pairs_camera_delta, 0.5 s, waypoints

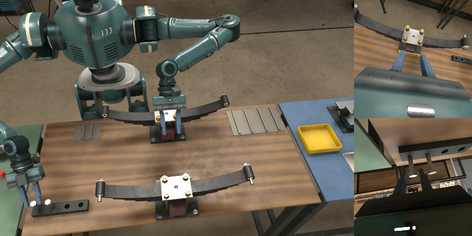R -509 297 951, 21 97 12, 95 -23 19, 31. L -19 44 929, 8 99 10, -99 9 -9, 39. Base. Camera 1004, 1 -64 -77

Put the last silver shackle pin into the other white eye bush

R: position x=-1 y=-2 z=-2 grip=-31 | L: position x=-47 y=+10 z=-19 rotation rx=-1.2 ry=-20.6 rz=-0.5 grip=-2 | base forward=+0 left=+0 turn_left=+0.0
